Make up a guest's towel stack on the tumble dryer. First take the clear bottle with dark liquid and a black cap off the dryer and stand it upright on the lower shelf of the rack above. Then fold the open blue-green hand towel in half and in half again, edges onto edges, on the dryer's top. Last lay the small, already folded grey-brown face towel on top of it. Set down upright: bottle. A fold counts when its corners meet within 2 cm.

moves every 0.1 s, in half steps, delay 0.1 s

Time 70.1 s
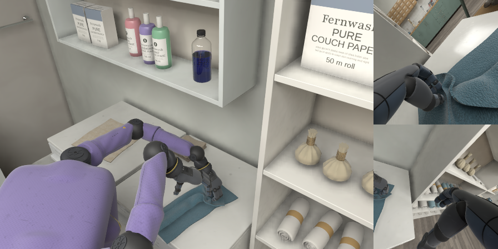C535 R497688421500600499600500505082t517489604i526592607m507592607e463653345 L517761484507600507432500573008t517472605i526448606m507448606e433699526

L528496526501488496500
L530498526501488496500
L530498524503490495500
L530496524504490497500
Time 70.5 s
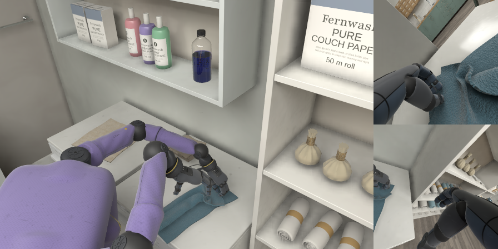C535 R496688421500600499600500505082t517489604i526592607m507592607e463653345 L524761491509599509426501567008t517472605i526448606m507448606e436700524

L530496526502490498500e522498482
L528498524501490496500
L528496524501490496500
L528496524501490496500
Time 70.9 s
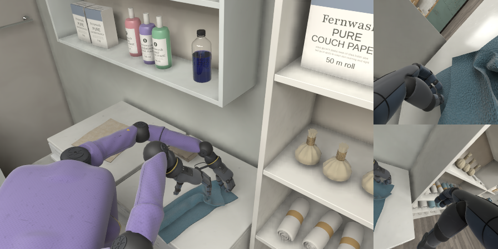C535 R496688421500600499600500505082t517489604i526592607m507592607e463653345 L531761496511599511421502561008t517472605i526448606m507448606e439700521

L526498524503490495500
L516498514
hold
hold
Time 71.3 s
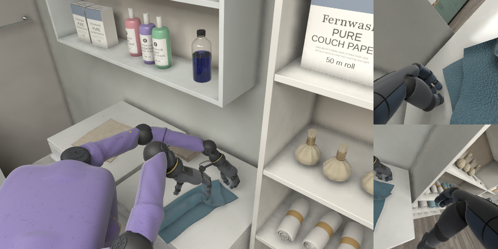C535 R497688421500600499600501505082t517489604i526592607m507592607e463653345 L536762501512598512418503557008t517472605i526448606m507448606e442701518

hold
L487462494500502500500t500506500i500494500m500494500
L472430488500504500500t500518500i500482500m500482500
L454424481498506500500t500520500i500480500
L441438473496508501500m500485500
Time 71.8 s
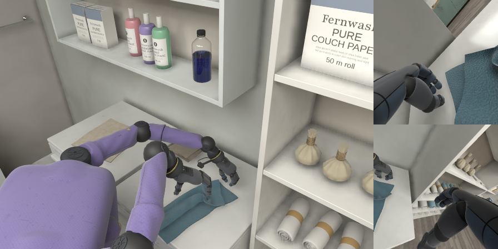C535 R497688421499600499600501505082t517489604i526592607m507592607e463653345 L534754500512598512419503558019t517477606i526442607m507442607e439698522

L425460463494508499500e451478536
L412480457489508498500
L408492456488508498500
L406498454488508500500
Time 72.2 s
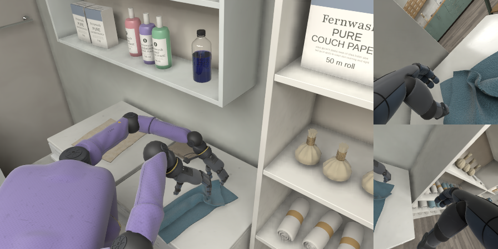C535 R496688421500600499600501505082t517489604i526592607m507592607e463652345 L518745493514599507422507563049t517492606i526427607m507427607e427693530

L406498454488510498500
L406496454488510498500
L408498454488508498500
L408498454488508498500
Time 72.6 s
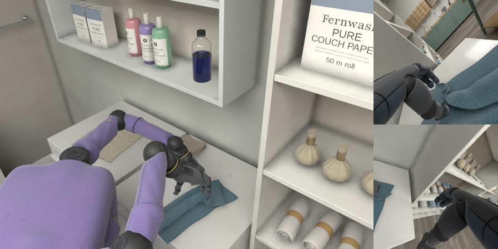C535 R496688421499600499600501505082t517489604i526592607m507592607e463653345 L498745483516599496427514567050t517493605i526427607m507427607e412693537

L408498454488510498500
L408498454489510498500
L408498454489508498500
L414498457488508500500
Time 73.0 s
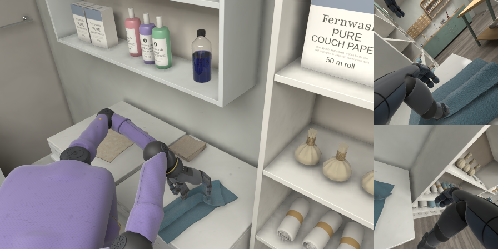C535 R496688421499600499600501505082t517489604i526592607m507592607e463653345 L478745473518597487432522570050t517493605i526427607m507427607e398693540

L447498472
L482498489498502500500
hold
hold
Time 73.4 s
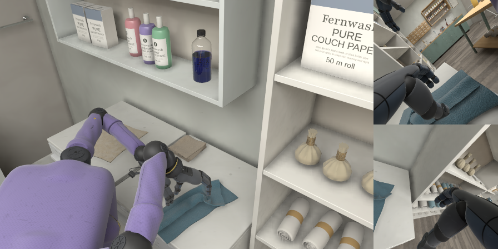C535 R496688421500600499600500505082t517489604i526592607m507592607e463653345 L466745467518597481435526571050t517493605i526427607m507427607e391692540

L498496498
hold
L498498498
R498492498
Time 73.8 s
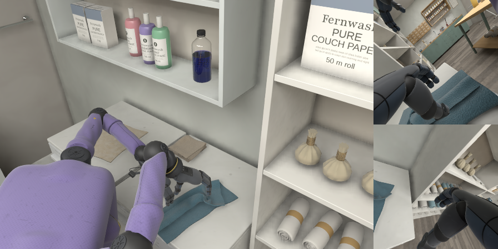C535 R496688421500600499600501505082t517489604i526592607m507592607e463653345 L466745467517597481435526571050t517493605i526427607m507427607e391692540

R498486498e498492500 Le506496499
R495482497e496486501 L500498498e508490499
R495480497e496484501 Le510486498
R497478496e496482501 L497500496e510484498
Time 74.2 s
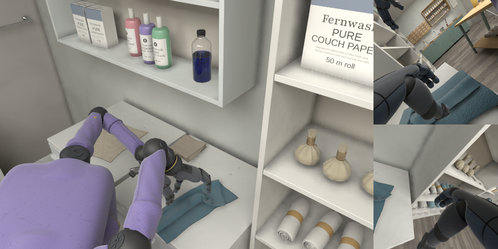C535 R496685421500600499600500505082t517489604i526592607m507592607e462650345 L466745467518597481435526571050t517493605i526427607m507427607e391691540

R500472498e494478501 Le510480498
R498468498e492474501 Le512478498
R496466499e492470501 Le514476498
R497464496e492468501 Le514474498
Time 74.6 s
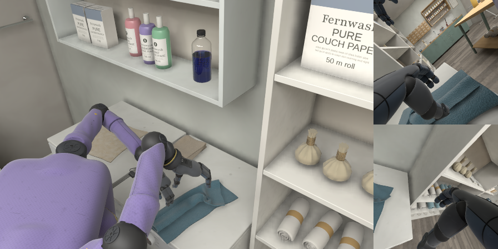C535 R496679421500600499600500505082t517489604i526592607m507592607e461645345 L466746467518597481435526571050t517493605i526427607m507427607e393686540

R497460496502500498500e492466501 Le515472496
R498458498e492464503 Le515472496
R498458498500500500500e490460504 Le517470495
R497456496e491460506 Le517472493
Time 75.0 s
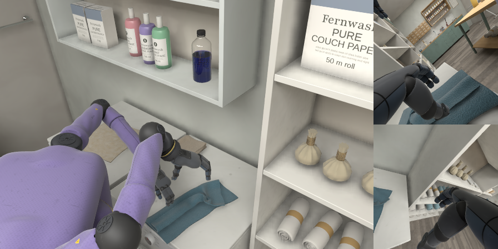C535 R496670421500600500600500505082t517489604i526592607m507592607e459637345 L466746467517597481435526571050t517493605i526427607m507427607e395680539

R497456496e492462503 Le517474493
R500454498e492462503 Le517474493
R498454498e493460505 Le515476494
R497454496e492460503 Le513478492
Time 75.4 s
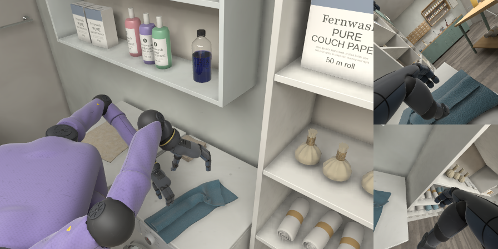C535 R496661421500600499600500505082t517489604i526592607m507592607e457628346 L466746467517597481435526571050t517493605i526427607m507427607e399674538

R497456496e494460503 Le513480492
R497458496e494462503 Le513482490
R498460498e494462503 Le511484490
R498464498e496464503 Le509486491
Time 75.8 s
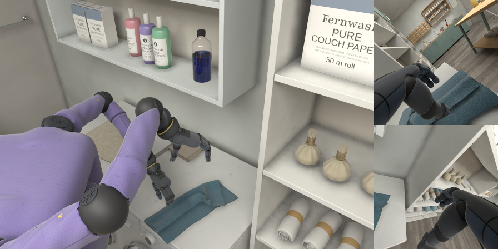C535 R496652421500600499600500505082t517489604i526592607m507592607e455618346 L466746467517597481435526571050t517493605i526427607m507427607e401669536

R497466496e496468503 Le507486491
R499468496e496472503 L498496498e507488493
R499470496e496476503 Le507490493
R497474496e498480502 Le505492493
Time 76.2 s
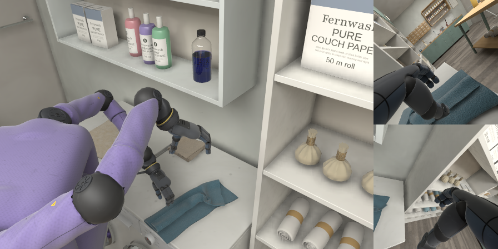C535 R497645421500600499600500505082t517489604i526592607m507592607e454611346 L466746467517597481435526571050t517493605i526427607m507427607e402666534

R497480496e498484502 L497496496e505494493
R497484496e498488502 Le505494495
R497488496e498490502
R498490498e500498502
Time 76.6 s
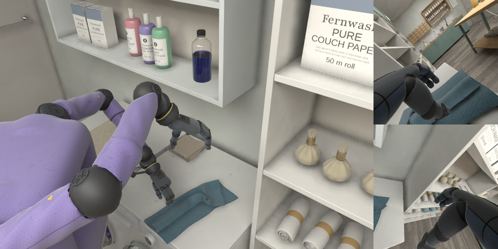C535 R497641421500600499600500505082t517489604i526592607m507592607e454607346 L466746467517597481435526571050t517493605i526427607m507427607e403664533

R498494498e501500504
hold
hold
L497496492498492500500t500503500i500497500m500497500
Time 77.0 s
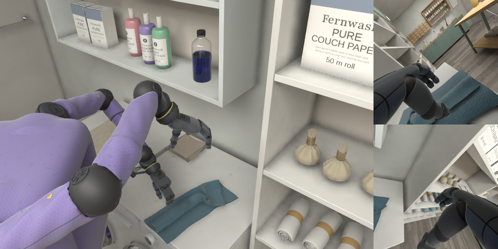C535 R497641421500600499600500505082t517489604i526592607m507592607e453606346 L466746467517597481435526571050t517493605i526427607m507427607e403664533

L496496490498486502500
L495498495501484504500
L499498494502484502500
L498500490502480502500
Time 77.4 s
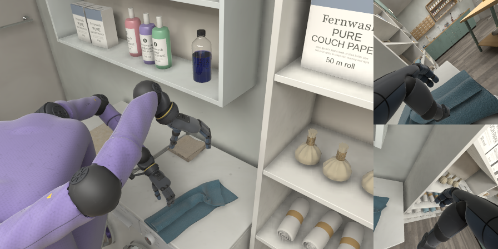C535 R497641421500600499600500505082t517489604i526592607m507592607e453606346 L466746466517597482428525564055t517495605i526425607m507425607e397670533

L496500488501470504500
L496500488501464506500
L498498488501464506500e476542479
L498498488501464506500
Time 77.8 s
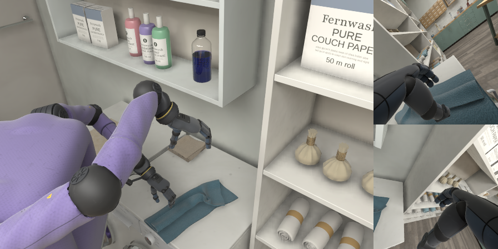C535 R497641421500600499600500505082t517489604i526592607m507592607e453606346 L466747464517598487414521546055t517495605i526424607m507424607e389680529

L498500488501464506500
L498502488501464506500
L498500488501466506500
L498500488501466506500
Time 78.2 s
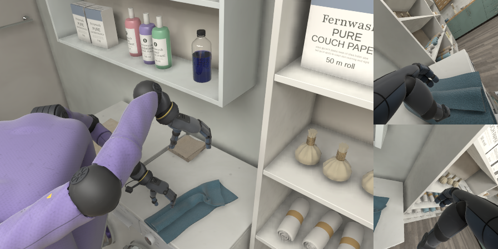C535 R497641421500600499600500505082t517489604i526592607m507592607e454606346 L466747462516598492404517521055t517495605i526424607m507424607e385690524

L498500486501464506500
L498500486501464506500
L498500488501464506500
L496500488501464506500
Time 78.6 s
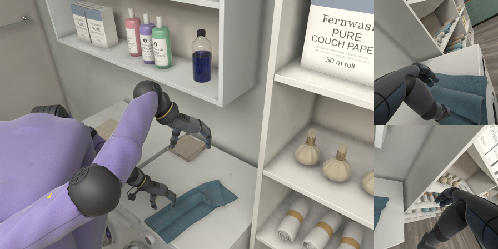C535 R497641421500600499600500505082t517489604i526592607m507592607e453606346 L465748460513599496401513493055t517495605i526424607m507424607e383699515

L496500488501466506500e509536456
L498502488501466506500e513534455
L500502488501464508500e514532449
L498500488501464508500
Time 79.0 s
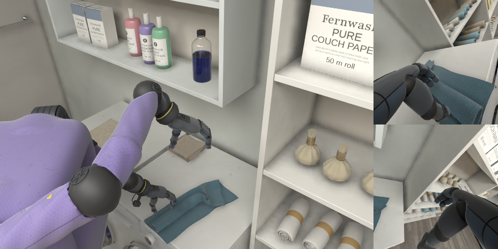C535 R497641421500600499600500505082t517489604i526592607m507592607e453606347 L465749458509600499406508467055t517495605i526424607m507424607e384708505

L498500488501466506500
L498500488501466506500
L498500488501464506500
L498500490501474504500
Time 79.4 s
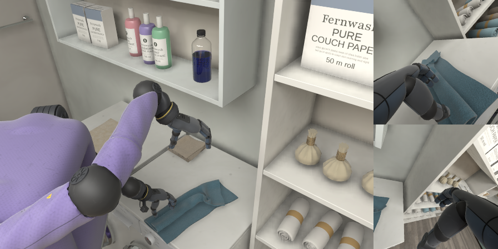C535 R497641421500600499600500505082t517489604i526592607m507592607e453606347 L465749455504600501418504443055t517495605i526424607m507424607e386714493

hold
hold
hold
L498498498500500500500
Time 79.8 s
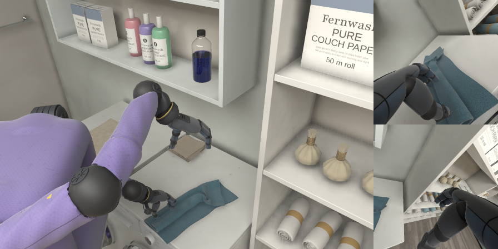C535 R497641421500600499600500505082t517489604i526592607m507592607e453606347 L465749455502600502423503436055t517495605i526424607m507424607e387715488

L500504498
L500528498
L498550498
L498546498
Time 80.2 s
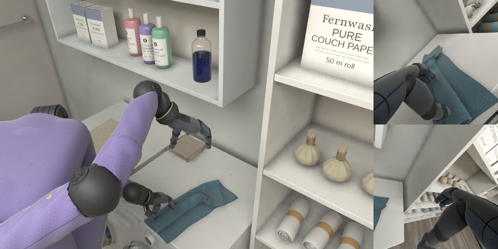C535 R497641421500600499600500505082t517489604i526592607m507592607e453606347 L465754455502600501423503436055t517495605i526424607m507424607e387716488

L498534498
L498526498e502500500
L498522498e504500501
hold
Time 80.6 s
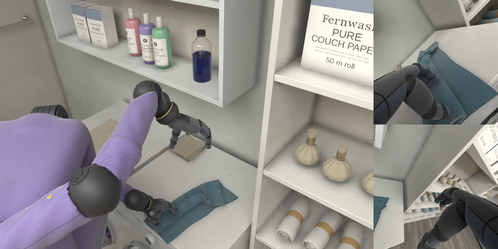C535 R497641421500600499600500505082t517489604i526592607m507592607e453606347 L465762455502600502423503436055t517495605i526424607m507424607e386716487

hold
hold
R498498498 L498504500t500494500i500505500m500505500
L500502502
L503502504i500505500m500505500
